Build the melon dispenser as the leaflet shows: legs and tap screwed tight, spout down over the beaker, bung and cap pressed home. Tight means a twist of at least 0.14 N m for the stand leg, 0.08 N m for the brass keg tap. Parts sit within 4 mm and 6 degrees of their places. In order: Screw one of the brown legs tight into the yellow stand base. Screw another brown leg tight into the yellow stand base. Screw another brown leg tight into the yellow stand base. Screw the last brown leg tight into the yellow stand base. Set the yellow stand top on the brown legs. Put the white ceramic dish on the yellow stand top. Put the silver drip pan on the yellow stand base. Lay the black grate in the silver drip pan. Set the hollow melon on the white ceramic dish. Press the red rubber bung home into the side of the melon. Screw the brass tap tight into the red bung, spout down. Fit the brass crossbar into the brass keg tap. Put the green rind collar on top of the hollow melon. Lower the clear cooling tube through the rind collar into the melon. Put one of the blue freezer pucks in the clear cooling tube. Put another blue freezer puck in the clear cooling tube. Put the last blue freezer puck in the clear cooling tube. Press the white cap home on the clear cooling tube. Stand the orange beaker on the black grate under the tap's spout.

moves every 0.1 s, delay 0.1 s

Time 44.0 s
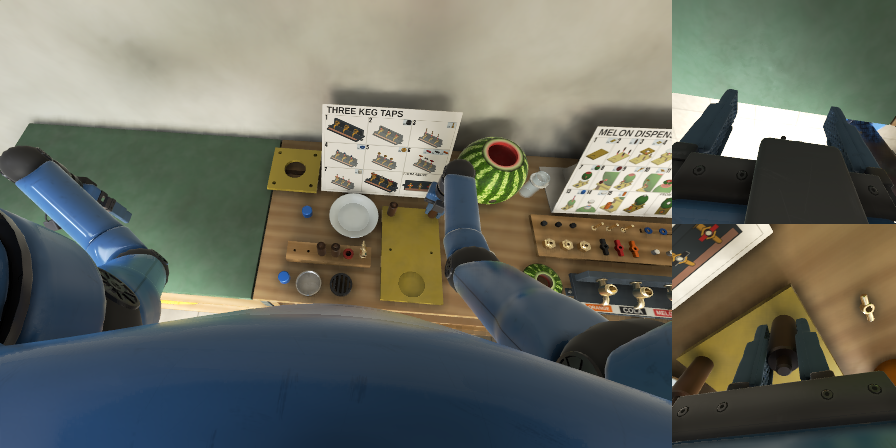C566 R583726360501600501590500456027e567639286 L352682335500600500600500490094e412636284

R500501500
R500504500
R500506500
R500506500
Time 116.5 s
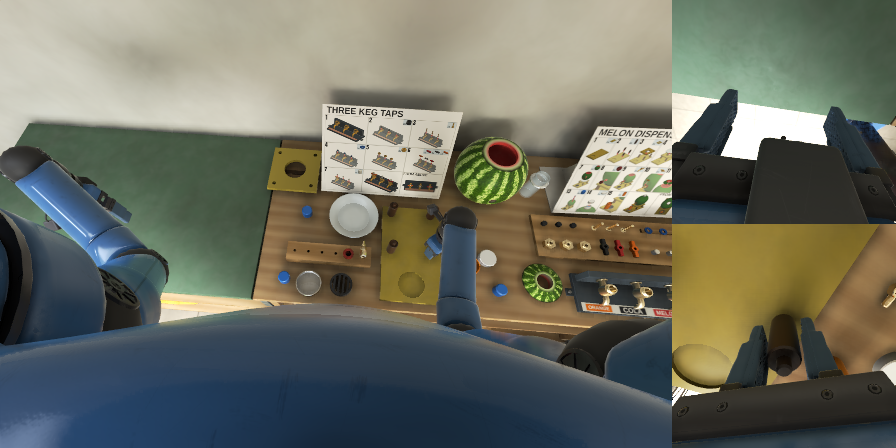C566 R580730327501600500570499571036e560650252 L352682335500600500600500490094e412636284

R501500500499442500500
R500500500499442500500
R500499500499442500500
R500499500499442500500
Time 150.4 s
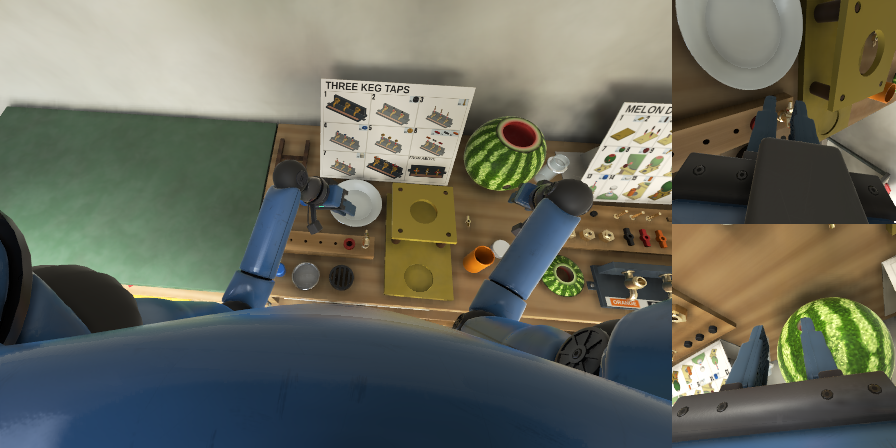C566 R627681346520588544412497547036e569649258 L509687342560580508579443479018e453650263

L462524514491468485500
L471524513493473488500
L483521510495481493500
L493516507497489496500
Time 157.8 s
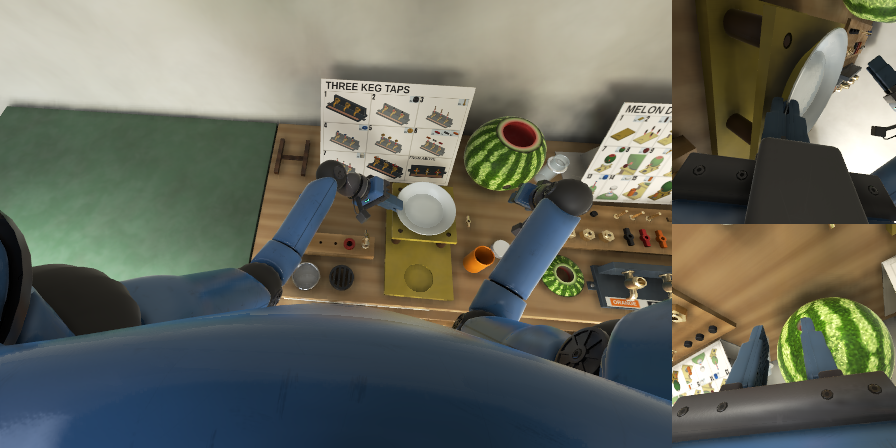C566 R627681346520588544412497547036e569649258 L548690347582557494557418495004e464645280

hold
L500500500
hold
hold
L494496500
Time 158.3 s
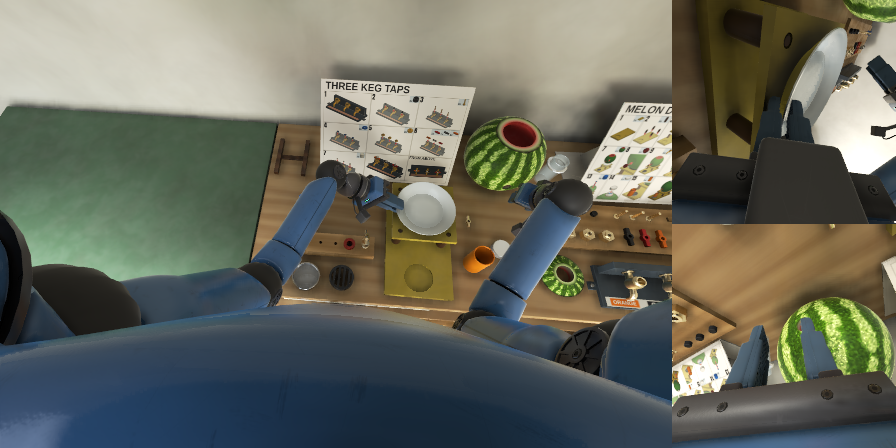C566 R627681346520588544412497547036e569649258 L547690347582557493557418495010e464645280

L487491501
L480485502
L475482502
L470480500500501500500
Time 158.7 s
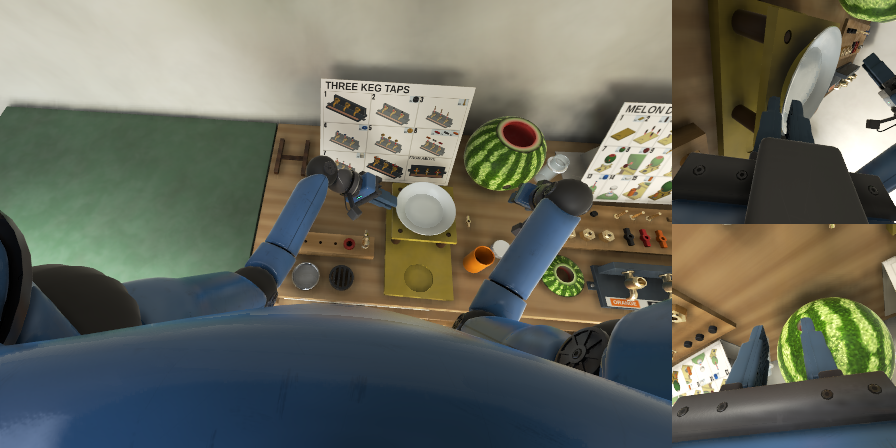C566 R627681346520588544412497547036e569649258 L539685348582557494557418495011e460647278

L466479499500503501500
L463480498499503501500
L463482497499502500500
L471487496499502500500
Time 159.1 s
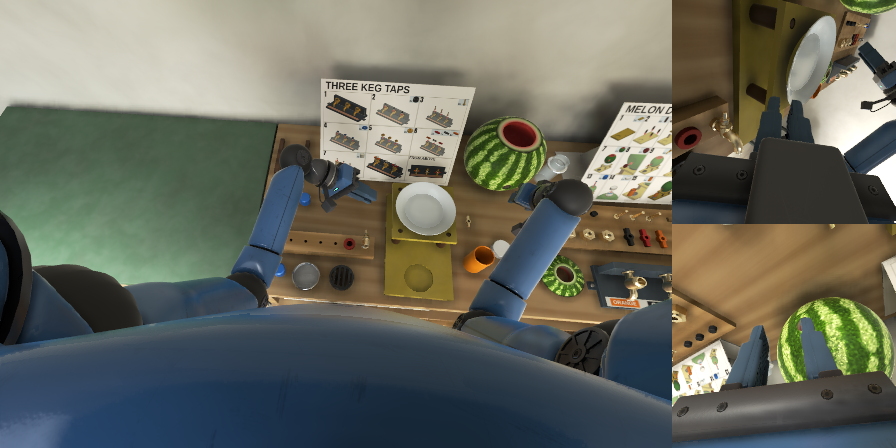C566 R627681346520588544412497547036e569649258 L523676347581558491558418494011e456648275

L480492496499502501500
L490496498499502500500
hold
hold
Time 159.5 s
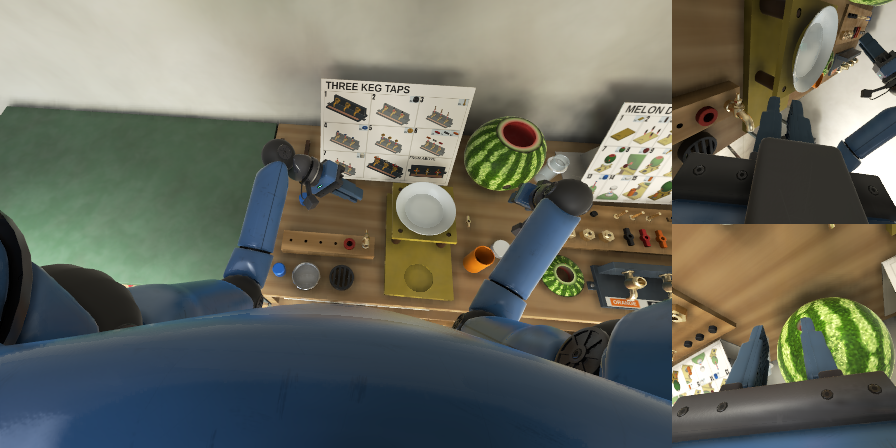C566 R627681346520588544412497547036e569649258 L518674346581558488558418494011e454648275

hold
hold
B499497501
B499491502
L501500499 B498484504
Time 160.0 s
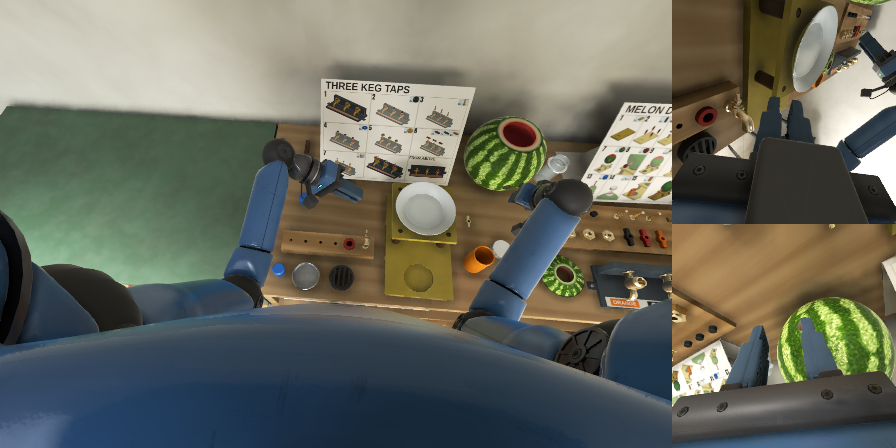C566 R627681346520588543412497547036e571649258 L518674346581558488557418494011e456648275

B497478506
B495473507
B495468508
B495463510
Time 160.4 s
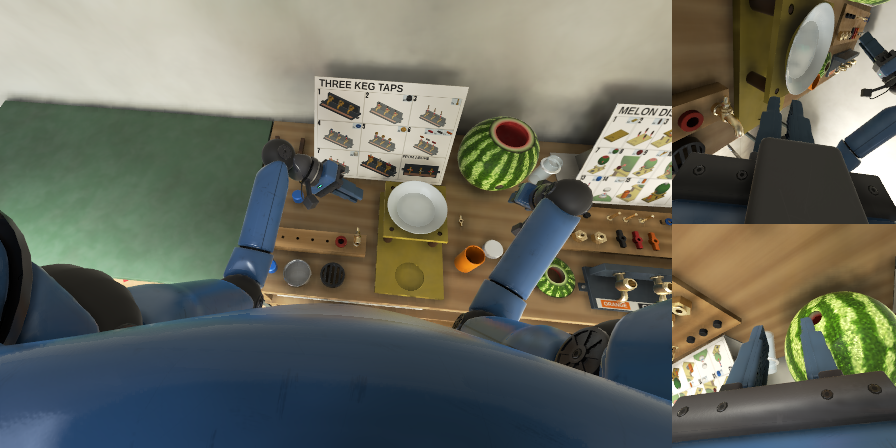C566 R627682346520588543412497547036e571649258 L518674346581558488558418494011e456648274

B494458511
B493455512
B493452513
B493449513
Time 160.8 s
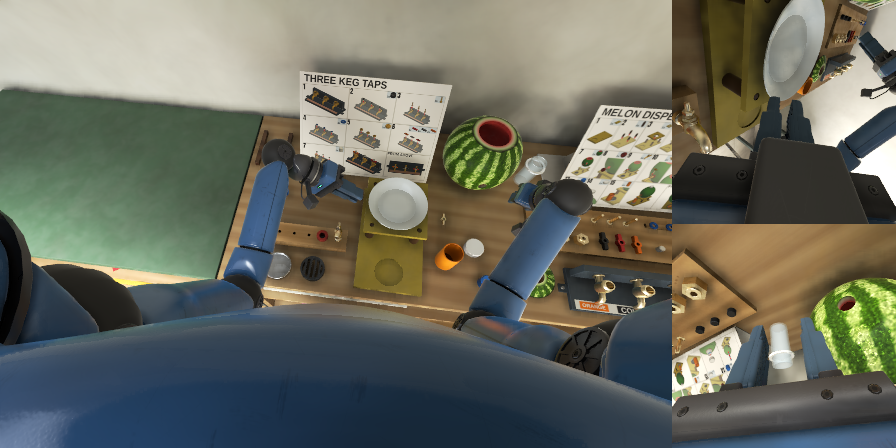C566 R627681346520588543412497547036e572649258 L518674346581558488557418494011e457648274

B492447513
B492447514
B493447514
B493448514
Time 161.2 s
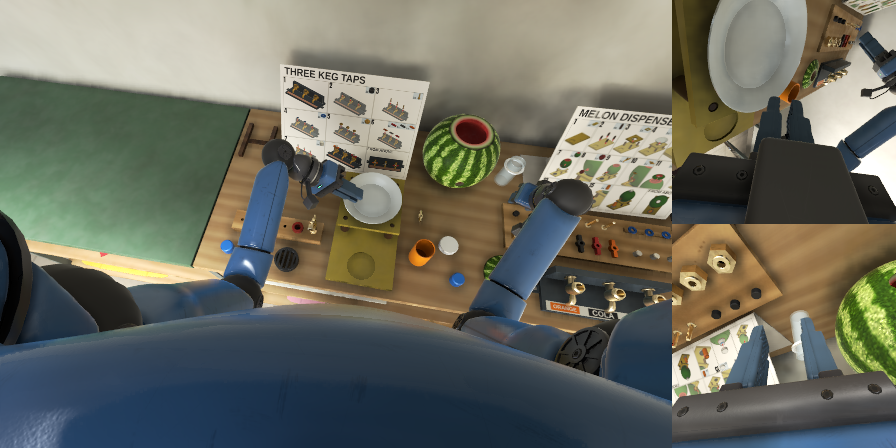C566 R627681346520588544412497547036e571649258 L518674346581558488558419493011e457648274

B492449514
B493451513
B493454512
B494458511
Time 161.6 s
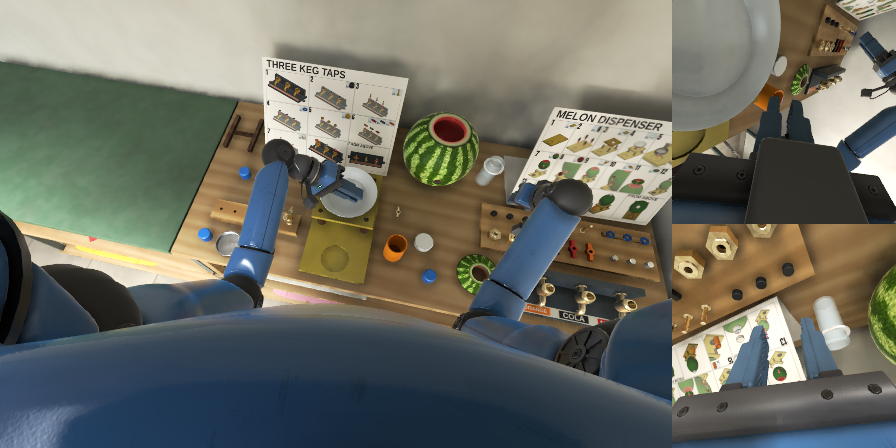C566 R627681346520588544412497547036e569649258 L518674346581558488558419494011e454648275

B494462510
B495466509
B496472507
B497477506
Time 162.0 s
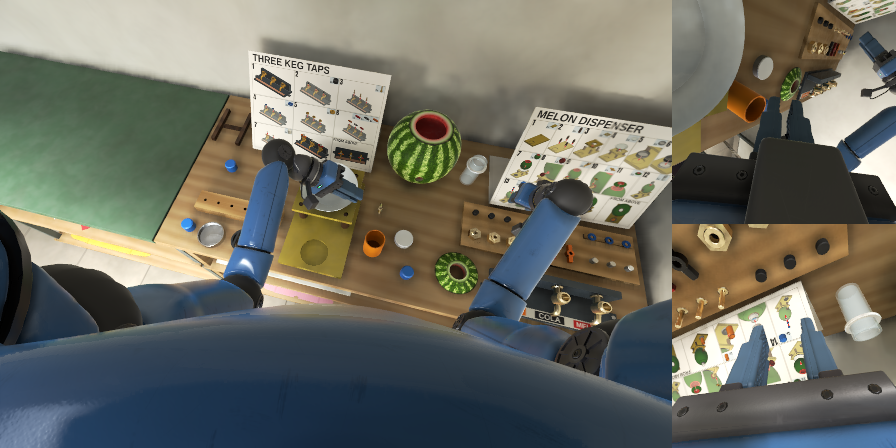C566 R626682346520588544412497547036e570649258 L517674346581558488558419493011e455648275

B497483505
B498489503
hold
hold
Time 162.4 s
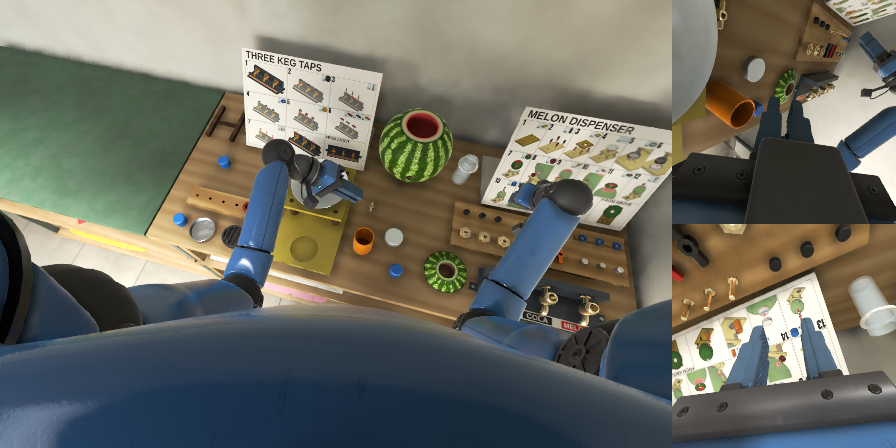C566 R626682346520588544412497547036e568649258 L517674346581558488558419493011e454648275

hold
hold
hold
hold
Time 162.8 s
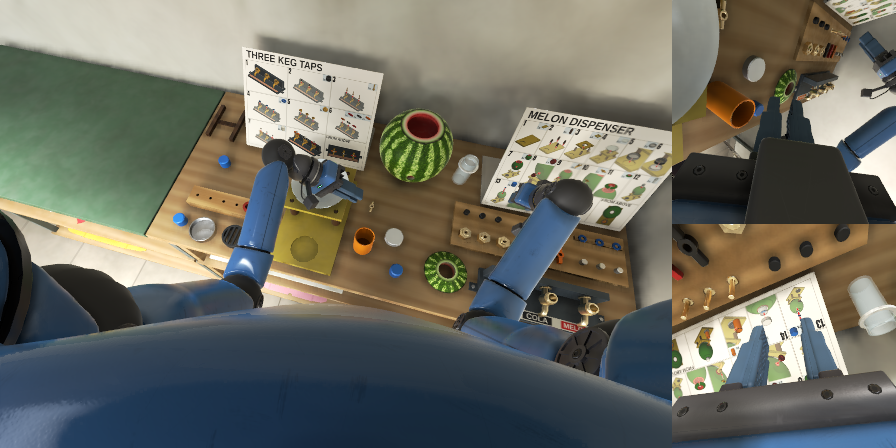C566 R627681346520588544412497547036e570649258 L518674346581558488557418494011e455648275

hold
hold
hold
L491492502501498503500
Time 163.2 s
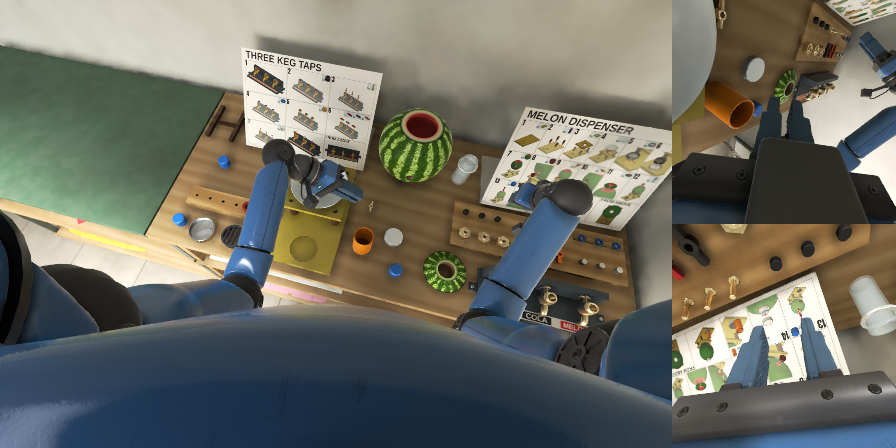C566 R627682346520588544412497547036e569649258 L518674346581558488558419493011e454648275

L481484504502495506540
L471480507502492509540
L464481509502489511540
L460489512502487512540
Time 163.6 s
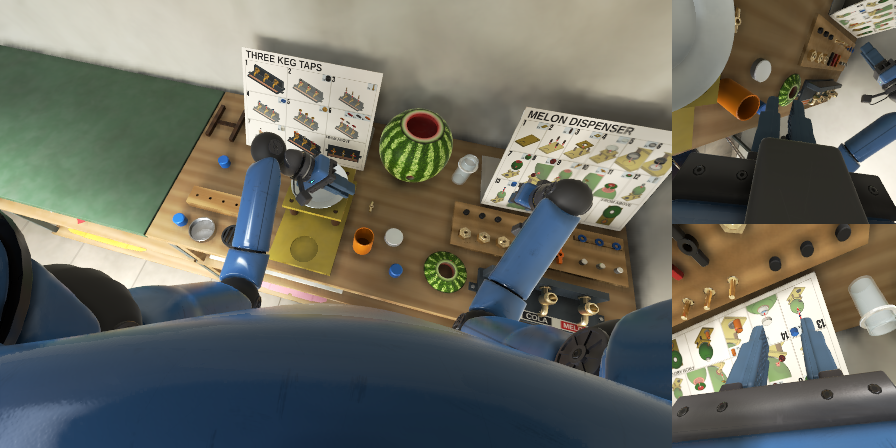C566 R627681346520588544412497547036e569649258 L508667348575566497566425497028e452648273

L458498514500487513540
L456505514499487513540
L454510514499487513530
L451513512499487514500
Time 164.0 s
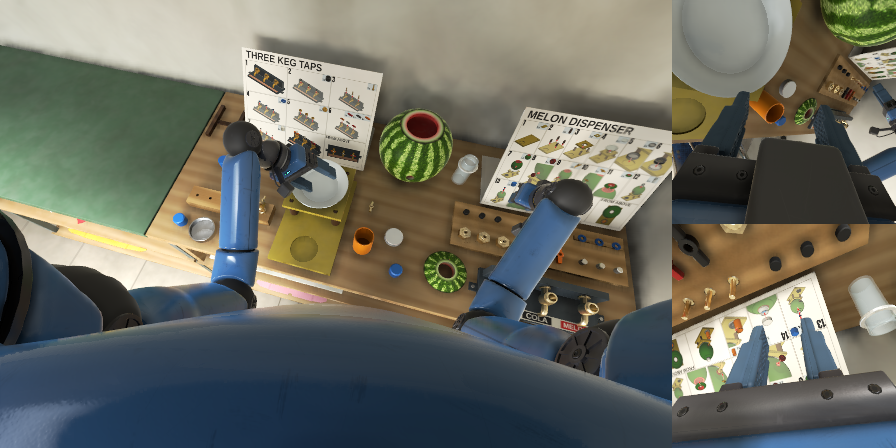C566 R627681346520588544412497547036e569649258 L489667354560579511579439512085e450649273

L448514510499487515500
L444515506499489515500
L443514502500492515500
L443513498500494515500
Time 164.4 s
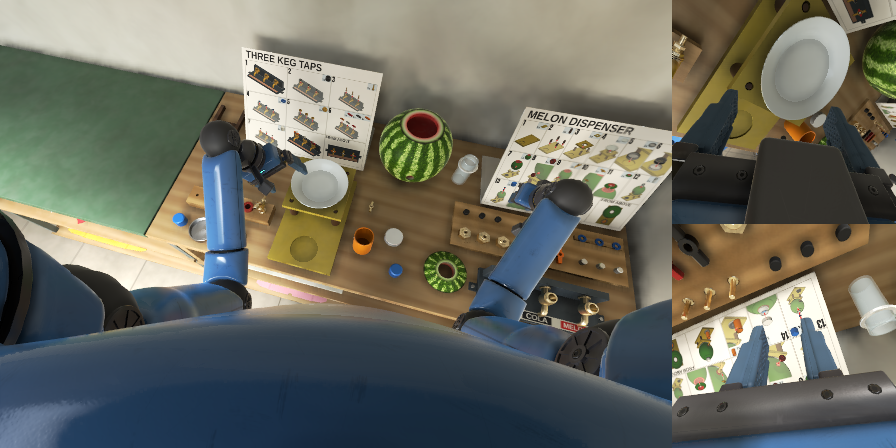C566 R627681346520588544412497547036e569649258 L465673358539590519586457527094e448649272

L443513495499495515500
L443514492497495514500
L445516489496495512500
L446517487495496510500
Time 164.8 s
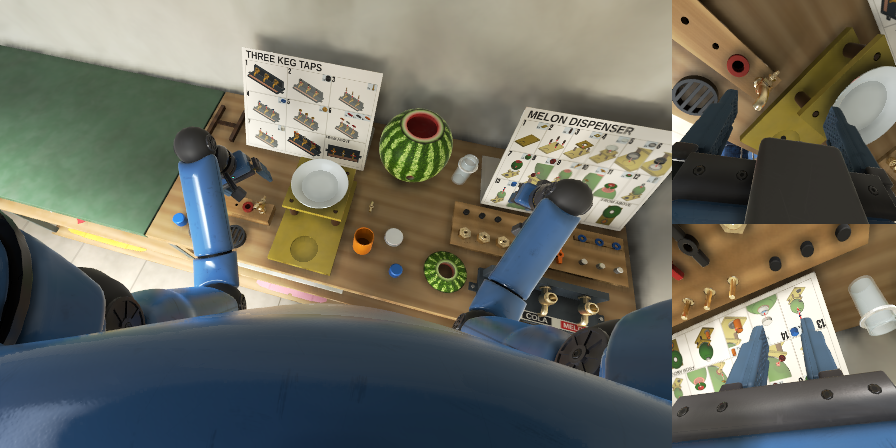C566 R627681346520588544412497547036e569649258 L440679355518597519591477535094e445649270

L447518486494495508500
L449520483493494507500
L451521480492495506500
L454522479492496505500
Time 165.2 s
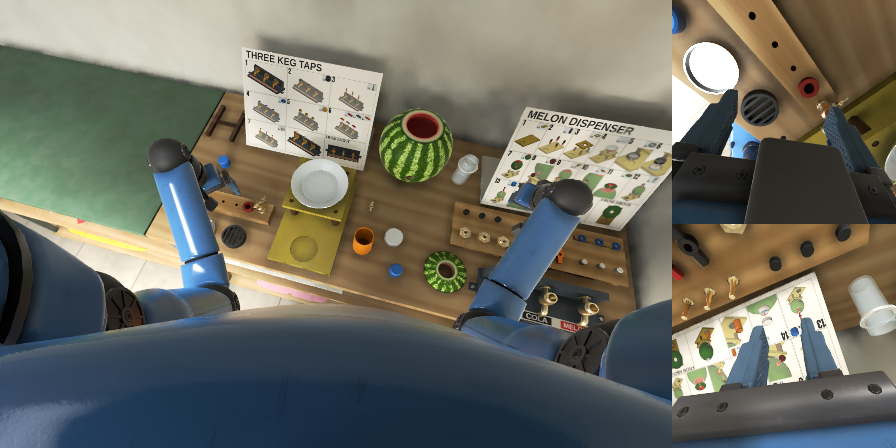C566 R627681346520588544412497547036e569649258 L420686349507599512590489543094e443649270

L459522479493496504500
L471520484495498503500
L483517489496500502500
L492510494
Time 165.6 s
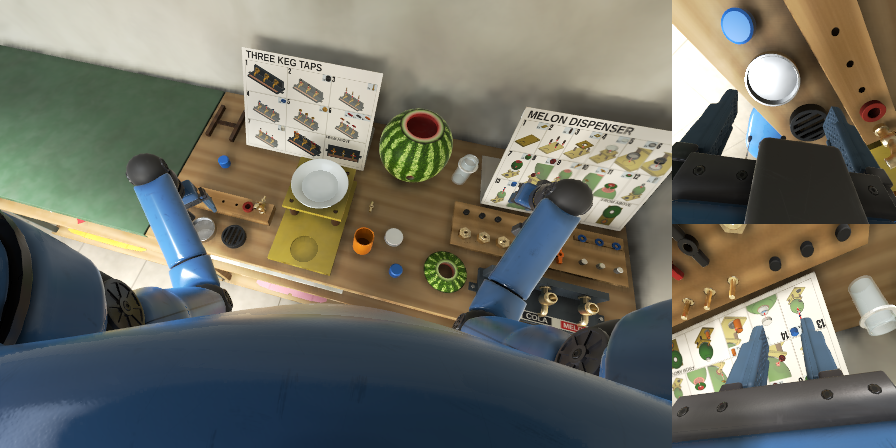C566 R627681346520588544412497547036e569649258 L403696341501600502588498548094e440649270

hold
L500500500
hold
L500501500
L500511500
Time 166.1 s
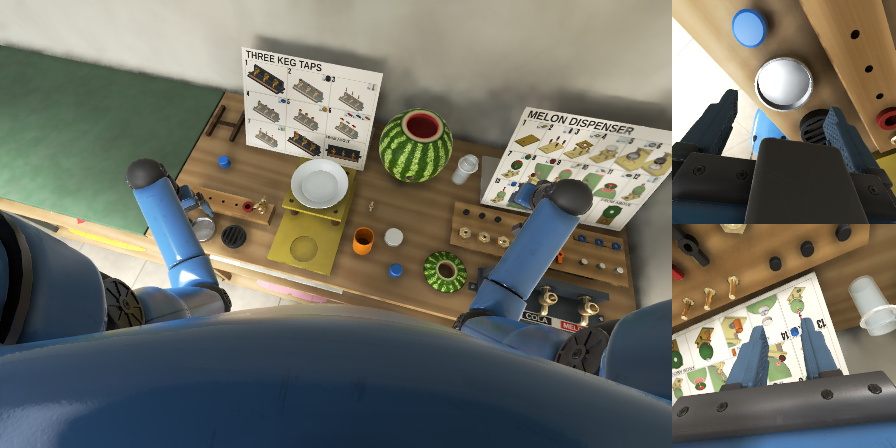C566 R627681346520588544412497547036e569649258 L400698339500600500588500548094e439648271

L500522500
L500528500
L500529500
L500523500
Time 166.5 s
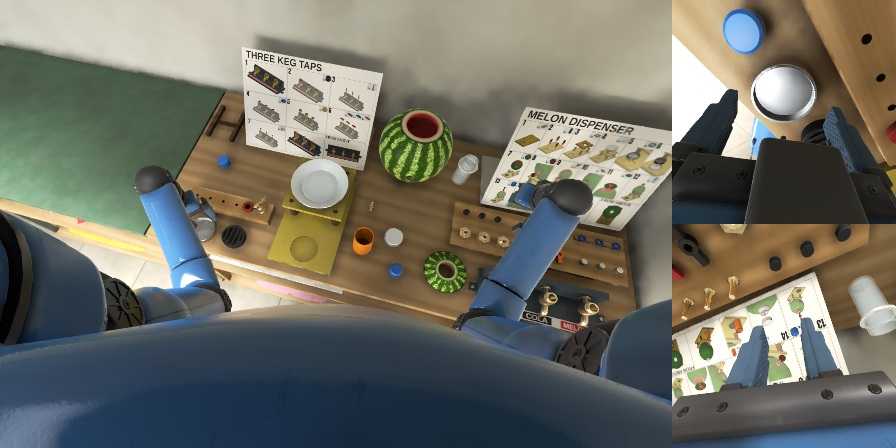C566 R627681346520588544412497547036e569649258 L400707340500600500588500548094e440649270

L500515500
L500507500
L500502500
hold
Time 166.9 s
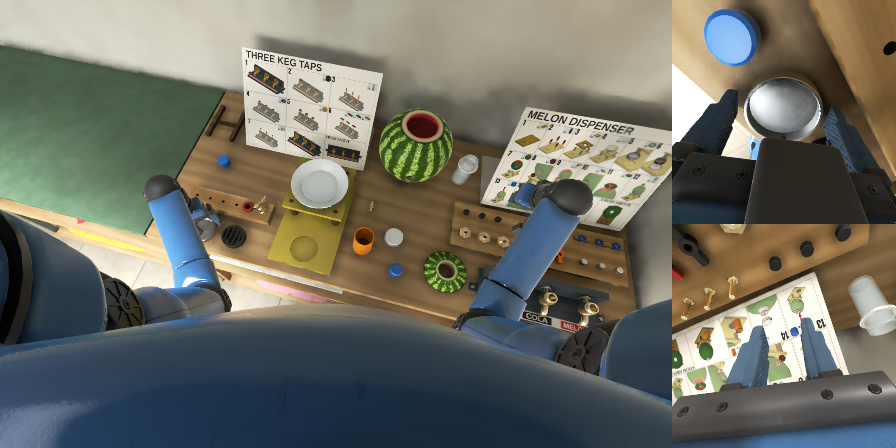C566 R627681346520588544412497547036e569649258 L400714340500600500588500548094e439648270

L500500500501499500481
hold
L500499499500500500500
hold
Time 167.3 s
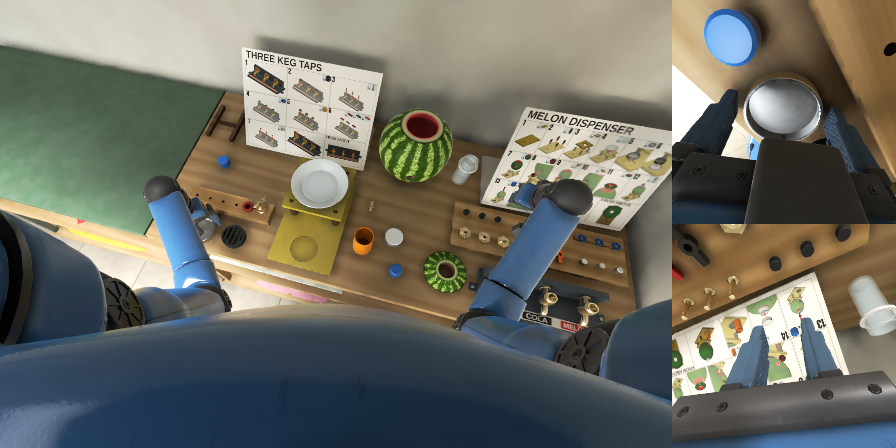C566 R627681346520588544412497547036e569649258 L400714340500600501587499549091e440649270

L500500500
hold
hold
L500500500500500500495
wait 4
L500501500
hold
hold
L500492500
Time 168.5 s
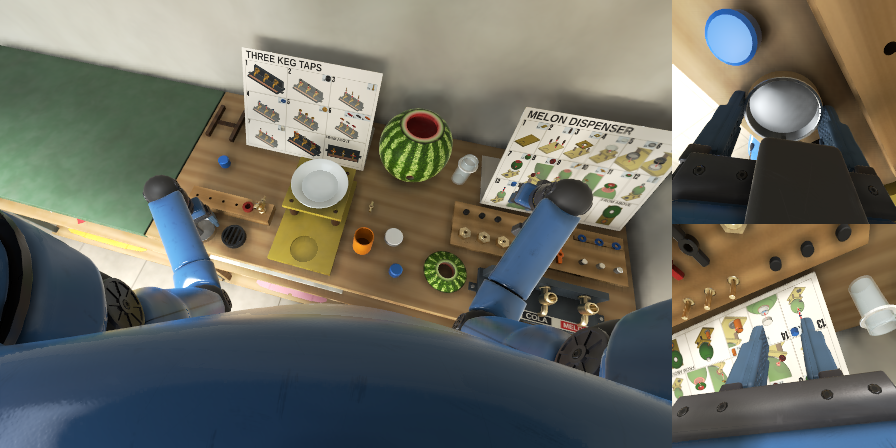C566 R627681346520588544412497547036e569649258 L400714340500600500587500549079e439649270

L501483500
L503477498500497501500
L507474495500493501500
L516474491501489501500
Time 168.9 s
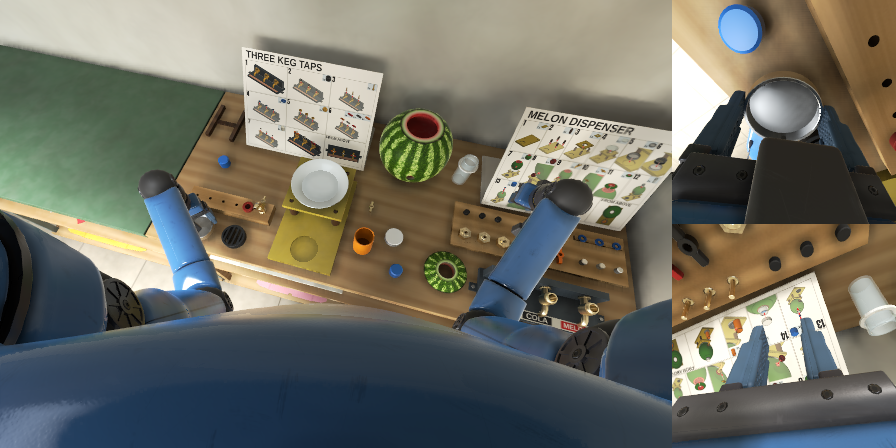C566 R627681346520588544412497547036e569649258 L402705339499600501585500553079e441649268

L524477486501486501500
L532480483501484501500
L538482483502483501500
L543485485503484500500
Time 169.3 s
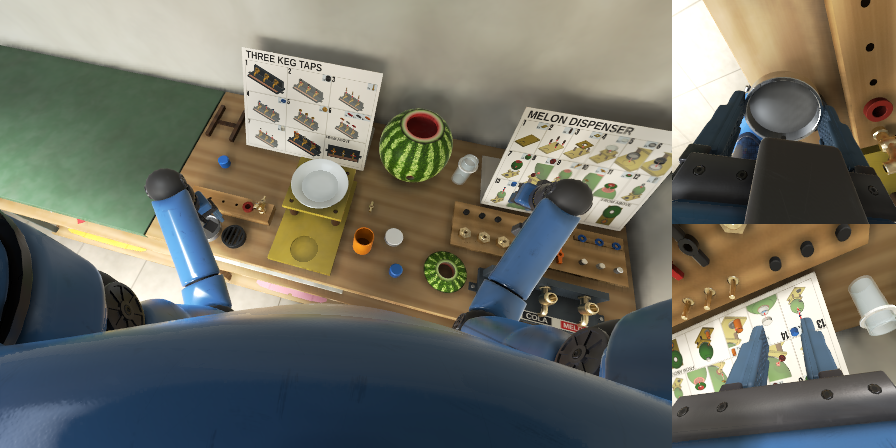C566 R627681346520588544412497547036e569649258 L413696333497600503572500569079e446650261

L547487489503486499500
L550489493503489499500
L551492495502492499500
L550495496501494500500
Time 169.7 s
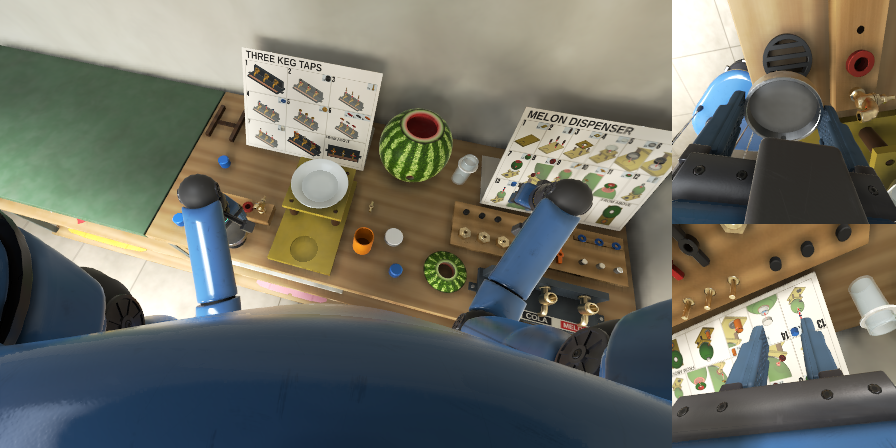C566 R627681346520588544412497547036e569649258 L437690328496600507556497583079e450651248

L550499496500494501500
L550505496499491499500
L548510498498488497500
L541514499497486496500
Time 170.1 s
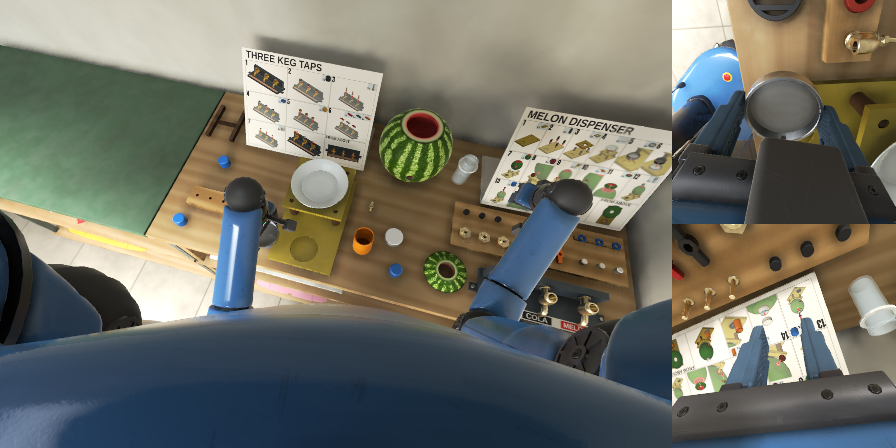C566 R627681346520588544412497547036e569649258 L456691327495600505546498589079e449651246

L531516499497486495500
L519515500497489496500
L509511500499492498500
L503506500500495499500
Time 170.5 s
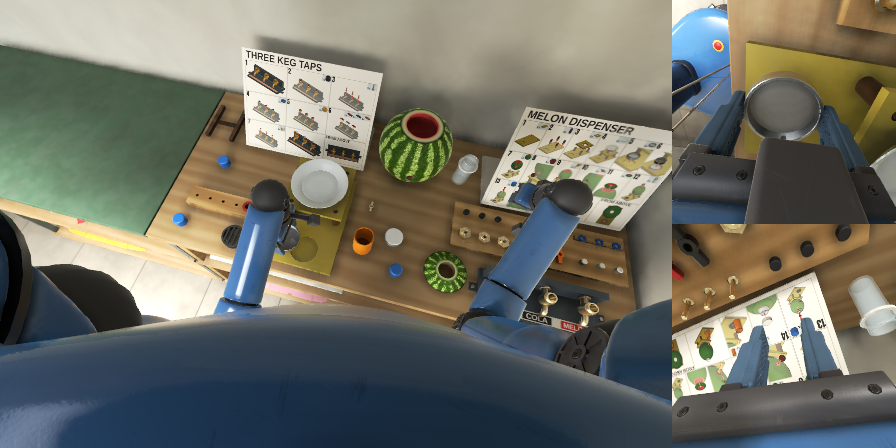C566 R627681346520588544412497547036e569649258 L468698326499600500529500596079e449651249

hold
hold
hold
L507504499
L514508496
